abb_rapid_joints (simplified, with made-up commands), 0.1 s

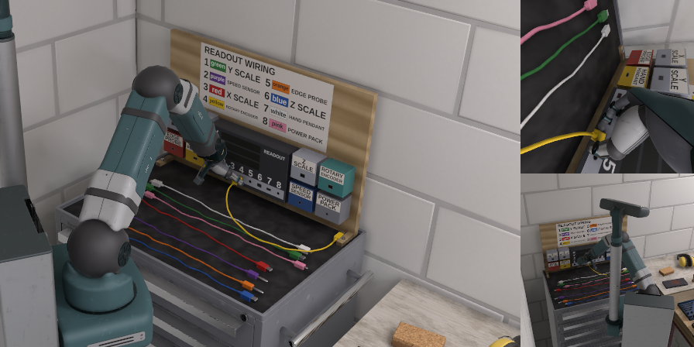R joints -45 42 96 -6 -66, 554 466 70, 70 -8 -71, -6 99 -16, 16, tips 15 10 124, 21 42 116, 5 40 64. Torso joints 732. Base. Camera -255 -1235 1118, 41 78 -48, 90 -43 6
MoveAbsJ [-45.4,42.0,95.6,-6.0,-66.4], v10, fine, tool0;
g_MoveTo 15.7;
Set_thumb [14.9,10.3,123.9];
Set_index [20.6,42.1,116.1];
Set_middle [5.1,39.9,63.8];
Set_torso [732.3];
Set_base [0.0,0.0,0.0];

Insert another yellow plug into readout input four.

MoveAbsJ [-45.6,41.3,96.6,-6.4,-66.3], v40, fine, tool0;
g_MoveTo 15.3;
Set_thumb [14.9,10.8,123.9];
Set_index [20.6,42.4,116.2];
Set_middle [5.0,39.5,64.4];
Set_base [0.2,0.0,0.0];
